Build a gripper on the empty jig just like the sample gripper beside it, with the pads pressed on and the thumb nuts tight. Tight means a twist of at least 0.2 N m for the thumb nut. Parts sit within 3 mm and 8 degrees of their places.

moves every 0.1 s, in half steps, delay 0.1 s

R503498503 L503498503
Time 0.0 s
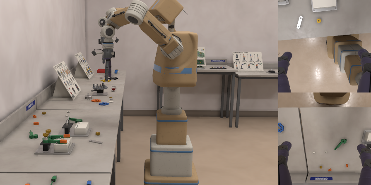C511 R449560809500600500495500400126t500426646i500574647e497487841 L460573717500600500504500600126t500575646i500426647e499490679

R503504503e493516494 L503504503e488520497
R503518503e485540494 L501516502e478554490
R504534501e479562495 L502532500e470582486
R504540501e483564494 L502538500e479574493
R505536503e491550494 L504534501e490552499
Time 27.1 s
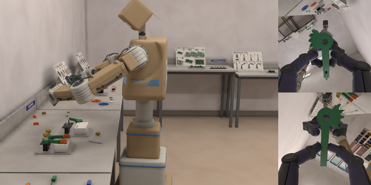C511 R406587748488500401586550490008t500487645i500511646e460566850 L402593744512500599414451511021t500519646i500481646e439577636

Lt500494500i500505500
Lt500499499i500505500
Lt500500499i500505500
L504498499t500494498i500505498
Lt500484494i500516492
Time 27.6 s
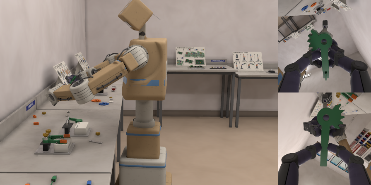C511 R406587748488500401586550490008t500487645i500511646e460566850 L402593744512500599414450510012t500515646i500487647e439577636

Lt500476489i500527485
Lt500475487i500531482
Rt500516493i500476488
Rt500505498i500491497
Rt500499500i500501500
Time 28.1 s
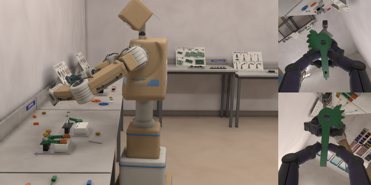C511 R406587748488500401586550490008t500487645i500512646e460566850 L402593743512500599414450510008t500512646i500488646e439577636

Rt500497500i500503500
Rt500495500i500504500
Rt500492500i500508499
R502498499t500494501i500508500
Ri500505500
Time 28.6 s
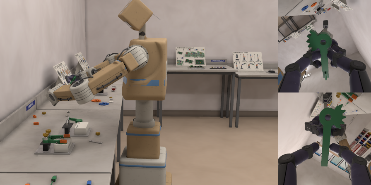C511 R406587748488500401586550490023t500480645i500519646e460566850 L402593743512500599414451511007t500511646i500487646e439577636

R504498501
R505498514t500499500
R507498531
R508496550
R511496561
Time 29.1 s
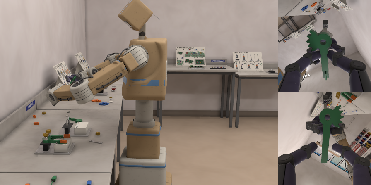C511 R406587752488500401586550490028t500477646i500522646e462566852 L402593743512500599414451510007t500511646i500487646e439577636

R510498556 L503498497493502504500
R509498544502498500500 L503500495486506507500
R510502534508500500500 L506502491478510513500
R514504533517500498500 L507504487471512515500
R524508543526500496500 L510506486466514518500
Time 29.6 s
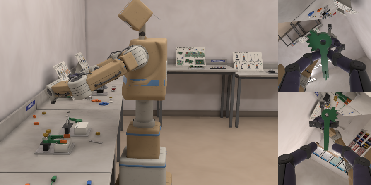C511 R408588764488504401586550491028t500477646i500522646e468563859 L403595742516512598418447520007t500511646i500487646e437572636

R531512555534500494500 L509508488466514518500
R534514560539500493500 L509510488466514518500
R534514562541500494500e528432526 L509512488466514518500
R534516562541500494500 L509512488466516518500
R534516560541500494500 L509514488466516518500
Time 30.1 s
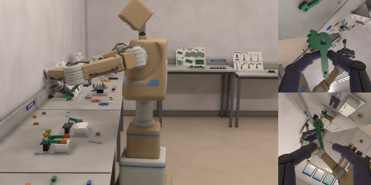C511 R416593779488534407588546505028t500477646i500522646e475549868 L405599739524543587430445546007t500511646i500487646e431558637

R534516560541500494500 L509514488466514518500
R532516560541500494500 L509514488466514518500
R532516560543498494500 L509516488466514518500t500478488i500532481
R533516558541498494500 L509516488466514518500
R534516560543500492500 L511518488466514518500
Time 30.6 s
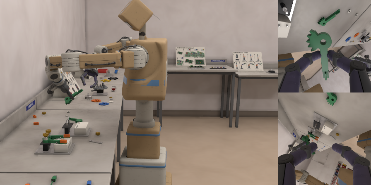C511 R424599796489564424590538520028t500477646i500522646e483538871 L406604736525569568446452569007t500511646i500487646e427545644

R534516560543502492500 L511518488466514520500
R534516560543500492500 L511520488466514520500
R533516558541500494500 L509520488468514519500
R531518557541500494500 L509520488468514519500
R533518558543500494500e488472489 L511520488466514518500
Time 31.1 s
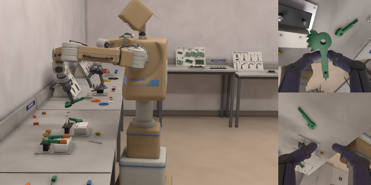C511 R432604813492587451592524529028t500477646i500522646e486532872 L408611732518589541463467587007t500511646i500487646e424535656

R533518558543500492500 L511522488466514518500
R533518558543500492500 L511522490466514518500
R531518555541500494500 L511524488468514519500
R531518555541500494500 L511524488468512519500e511482571
R527514546534502494500 L511524490473510516500
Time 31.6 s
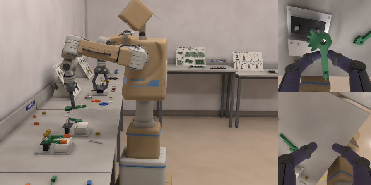C511 R440610829497599485593508535028t500477646i500522646e484527870 L410617729507599512478490597007t500511646i500487646e425530671

R521508532526502496500 L508524494481508512500
R511504515515500498500 L505526495490504506500
R505500503 L503526495
L503520497
L502514499
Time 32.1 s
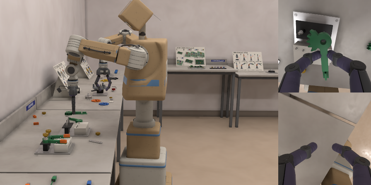C511 R443612836500600500594500535028t500477646i500522646e481525868 L411624728500600500483500599007t500511646i500487646e426530681

hold
hold
L503498497
hold
hold
hold
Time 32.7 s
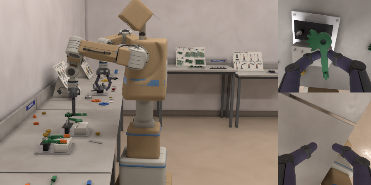C511 R443612836500600500594500535028t500477646i500522646e481525868 L411626728500600500483500599007t500511646i500487646e426532681

R503496497 L501496496
R503496495 L500496494
hold
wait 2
L502498499
L502500500501502496500
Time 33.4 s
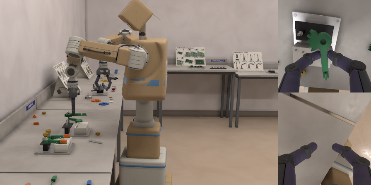C511 R444612835500600500594500535028t500477646i500522646e481525868 L411626728500600500483500599007t500511646i500487646e426532681

L502502500502504492500
L500504498502504490500
L500506498502502492500
L500506498
L502508499500500498500
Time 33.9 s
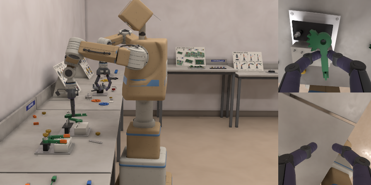C511 R444612835500600500594500535028t500477646i500522646e481525868 L411628728506600501485500599007t500511646i500487646e426534682

L503510497
L503510497
L503508497
L502508499
L502508499
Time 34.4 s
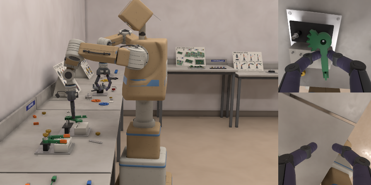C511 R444612835500600500594500535028t500477646i500522646e481525868 L411630728507600501485500599007t500511646i500487646e426535682

L502510499
L503510497499500504500
L503510497499500506500
L505508497499500506500
L504508499499500506500
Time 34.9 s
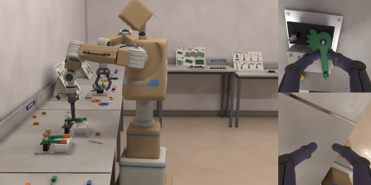C511 R444612835500600500594500535028t500477646i500522646e481525868 L411634728505600500485500599007t500511646i500487646e426537683

L502510499
L503510497501500502500
L503510497501500502500
L503508497
L502506499500500502500
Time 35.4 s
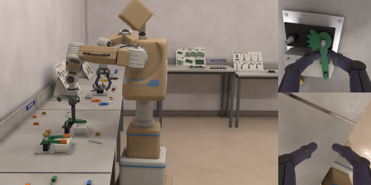C511 R444612835500600500594500535028t500477646i500522646e481525868 L411637728502600500485500599007t500511646i500487646e426539683

hold
hold
hold
R494502484500496500500t500501500i500499500 Lt500486494i500523489
R483510469500492500500t500504499i500494499 L503498497500498500500t500497499i500506498
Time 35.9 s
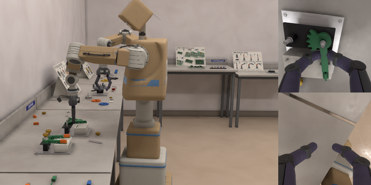C511 R444612835500600500594500535028t500477646i500522646e481525868 L411637728501600500485500599007t500511645i500487646e426539683

R466518446500484500500t500502500i500498500 Lt500502500i500499500
R453526424500478500500t500499500i500501500e417500444 L503498497500500500500t500503500i500497500
R443534407500472500500e407502429 L502494499t500507500i500494500
R439538400500470502500e408512417 L502488499t500509500i500492500
R436540395498470501500e413520405 L503476497i500494500
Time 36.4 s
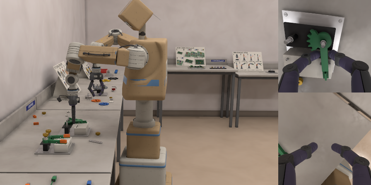C511 R432619818501600501586499552027t500478646i500521646e464525857 L411637728501600500485500599018t500517646i500483646e426539683

R436538395498470501500e422524400 L502466490t500503500i500497500
R434538394500468502500e430532393 L503458474
R436536397499468504500e443534392 L504456452
R437538399499470504500 L505456423500500500500
R441538407499472504500 L505454400
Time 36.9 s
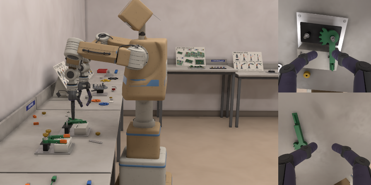C511 R415630791501600500568499573028t500478646i500522646e445531831 L411628721500600500485500599027t500522646i500478646e425533677

R456534429500478502500 L506454386500500500500
R469528451500484502500 L506452380
R485518478 L506454380
R496510493 L506454380
R501504502 L508454380
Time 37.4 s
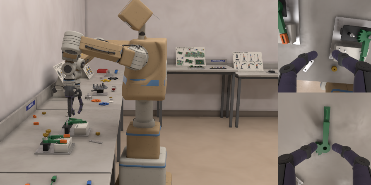C511 R407638777501600500557499582028t500478646i500522646e440539810 L412617692500600501485499599027t500522646i500478646e428524649

L507454382
L507458392e554478419
L504462404
L503470431
L505480456
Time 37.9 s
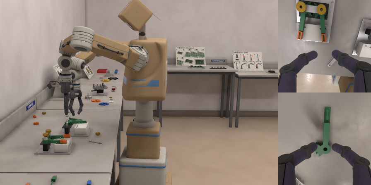C511 R406639777500600500557500582028t500478646i500522646e440540811 L413606663500600501485499599027t500522646i500478646e444519621

L503488480
hold
hold
hold
hold
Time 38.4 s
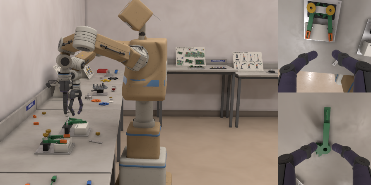C511 R406639777500600500557500582028t500478646i500522646e440540811 L414605660500600500485500599027t500522646i500478646e445518620

hold
R503498505 L503496505
R502498507
L503498505
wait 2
R504502501
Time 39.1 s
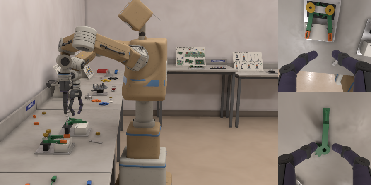C511 R406639778500600500557500582028t500478646i500522646e440540811 L414605660500600500485500599027t500522646i500478646e445518620

R504510501
R503522503 L501496502
R503530503
R504532501
R504528501
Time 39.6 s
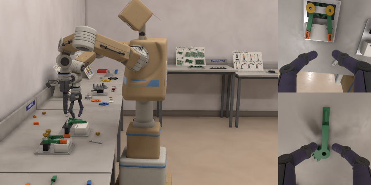C511 R407644778500600500557500582028t500478646i500522646e440543810 L413605660500600500485500599027t500522646i500478646e445518620

R504520501500502502500
R504510501t500504500i500496500
R503504503
R503500503500498500500t500504500i500496500
Rt500504500i500496500
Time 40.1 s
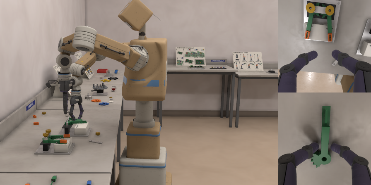C511 R407648778500600500558500581021t500481646i500519646e440547809 L413605660500600500485500599027t500522646i500478646e445518620

R502496500500500500500t500504500i500496500
Rt500504500i500496500
Rt500504500i500496500
Rt500504500i500496500
Rt500503499i500494498
Rt500512494i500482491
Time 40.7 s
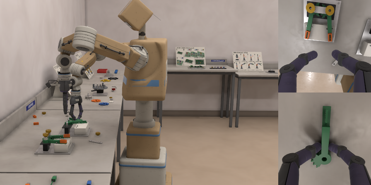C511 R407648778500600500558500582011t500487646i500514647e440547809 L413605660500600500485500599027t500522646i500478646e445518620

R503498503t500520489i500471483
Rt500521489i500469482
Rt500521489i500469482
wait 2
R504494501
R503488503
R501474502
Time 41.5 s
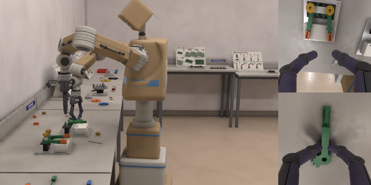C511 R407648778500600500558500582008t500488645i500512645e440547809 L413605660500600500485500599027t500522646i500478646e445518620

R504456501
R504432501
R504412501
R504408501500500500500
R504414501
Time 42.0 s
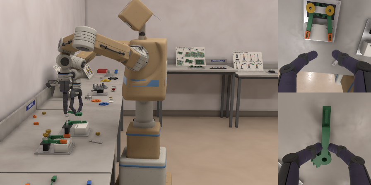C511 R407635778500600500558500582008t500488645i500512645e440537812 L413605660500600500485500599027t500522646i500478646e445518620

R503434503
R503458503
R502480500
hold
hold
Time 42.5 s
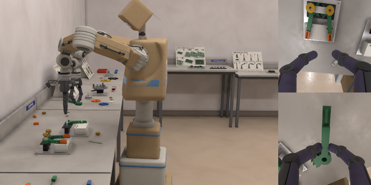C511 R407621778499600500558500582008t500488645i500512645e442528814 L413605660500600500485500599027t500522646i500478646e445518620

R503496503
hold
B499501507
B497502519
B495504533
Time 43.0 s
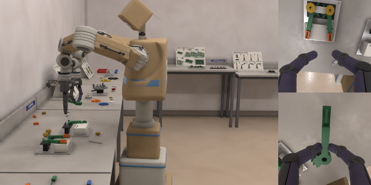C511 R407621778500600500557500582008t500488645i500512645e441528813 L414605660500600500484500599027t500522646i500478646e446518620

B493505546
B491506557
B489507566
B488508575
B487509577
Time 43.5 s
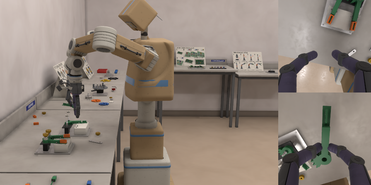C511 R405621752500600500540500592008t500488645i500512645e430528792 L435605638500600500465500594027t500522646i500478646e479518604

B487509578
B488508576
B488508572
B489508565
B491506555
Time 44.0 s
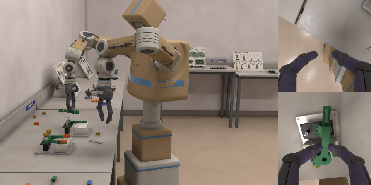C511 R409621722500600500516500599008t500488645i500512645e425528769 L466605619500600500443500582027t500522646i500478646e512518597

R501498502 B493505543
B495503531
B498502515
hold
hold
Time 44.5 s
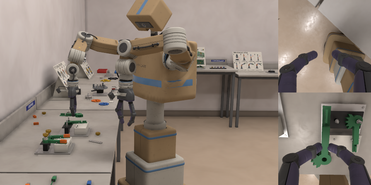C511 R415621705500600500502500600008t500488645i500512645e424528755 L486605611500600500432500573027t500522646i500478646e534518596

hold
hold
R503498505500512500500 B500500500
R501498504500528500500
R499498506500550500500
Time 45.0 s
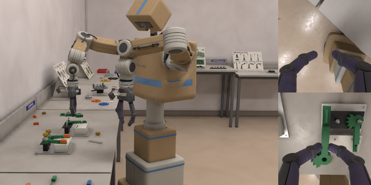C511 R415621705500600500505500600008t500488645i500512645e424528754 L486605611500600500432500573027t500522646i500478646e535518596

R498500508500570500500
R498500510500586500500
R499500510500594500500e497506503
R499500510500598500500e500500500
R497500512500600500500e500498502
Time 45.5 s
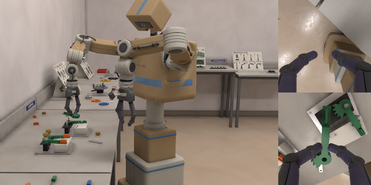C511 R414621706500600500563500578008t500488645i500512645e422531756 L486605611500600500432500573027t500522646i500478646e535518596

R498500510500600500500e497506503
R498498510500598500500e497504505
R498500510500600500500e497508503
R497500512500600500500e500500502
R499500510500598500500e497504505
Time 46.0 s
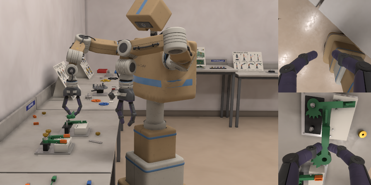C511 R413622708500600500600500499008t500488645i500512645e421532758 L486605611500600500432500573027t500522646i500478646e535518596

R499498510500600500500e500498502
R499500510500598500500e497504505
R498498510500598500500e500500502
R498500510498598500500e497508505
R498500510500596500500e497504505
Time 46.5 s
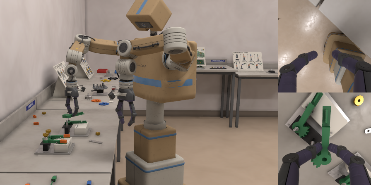C511 R412622710500600500563500422008t500488645i500512645e421532759 L486605611500600500432500573027t500522646i500478646e535518596

R498502510500594500500e497506503
R498504510500586500500e497508503
R500510508500564500500
R500514506500540500500
R501512504498520500500
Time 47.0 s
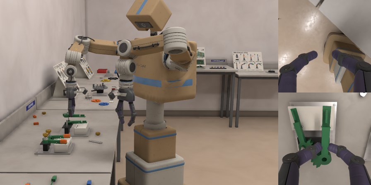C511 R411624712500600500492500400008t500488645i500512645e420534761 L486605611500600500432500573027t500522646i500478646e535518596

R501508502
hold
R501500502500500500500
hold
hold
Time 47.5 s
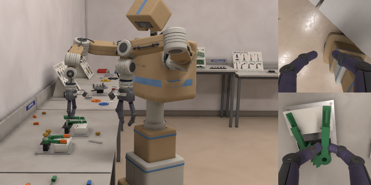C511 R411626712500600500483500402008t500488645i500512645e419536761 L486605611500600500432500573027t500522646i500478646e535518596

hold
R501500504499500496500
R499500506498500493500
R499502506498500491500
R499504504498500491500
R501506502
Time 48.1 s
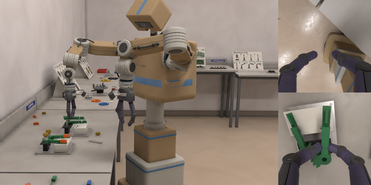C511 R411627712504600499482500402008t500488645i500512645e419537762 L486605611500600500432500573027t500522646i500478646e535518596

R501508502
R501508502
R501510504
R501510504
R501510504
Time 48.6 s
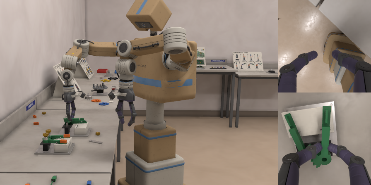C511 R411630712507600499482500402008t500488645i500512645e419539761 L486605611500600500432500573027t500522646i500478646e535518596

R501508502
R503508503
R503508503501500502500
R503510503500500506500
R503510503500500506500
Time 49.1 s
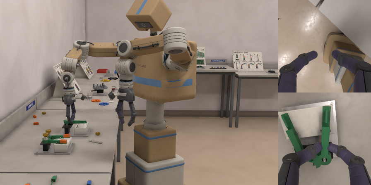C511 R411633712506600499483500402008t500488645i500512645e419540761 L486605611500600500432500573027t500522646i500478646e535518596

R503510503500500506500
R501508502
R501510502
R503510503500500502500
R503508503
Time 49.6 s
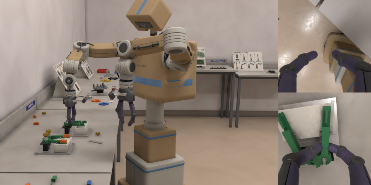C511 R411636712502600500483500402008t500488645i500512645e419542760 L486605611500600500432500573027t500522646i500478646e535518596

R501504502
hold
hold
Rt500514493i500479490
R501498502500498500500t500503499i500495499
Rt500498500i500501500
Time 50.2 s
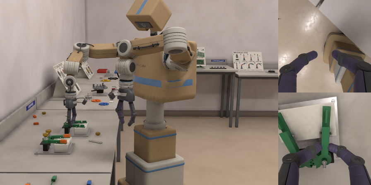C511 R411637712501600500483500401009t500488645i500513646e420543760 L486605611500600500432500573027t500522646i500478646e535518596

R501496504500500500500t500497500i500503500
R501484504500502502500t500494500i500506500
R501468502t500492500i500508500
R503442503t500494501i500506501
R503426505502500500500i500503501e504442501
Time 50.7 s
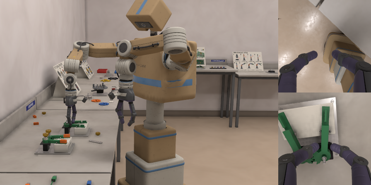C511 R411633712500600499483499402024t500480645i500520646e419541760 L486605611500600500432500573027t500522646i500478646e535518596

R501432502e507442498
R501454502e508462494
R503476503e505480495
R501490502500500500500e503492495
Re501502496
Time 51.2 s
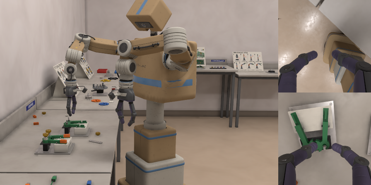C511 R411621712500600500483500402027t500478646i500522647e420530761 L486605611500600500432500573027t500522646i500478646e535518596

hold
hold
hold
Rt500492502i500507502
Rt500475505i500524504
Rt500459503i500541502
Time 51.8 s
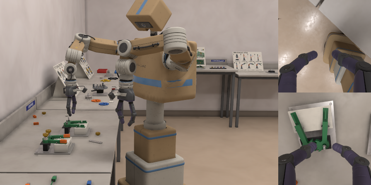C511 R411621712500600500483500402045t500468649i500530649e420530761 L486605611500600500432500573027t500522646i500478646e535518596

Rt500462498i500543497
Rt500473495i500530495
Rt500486496
hold
hold
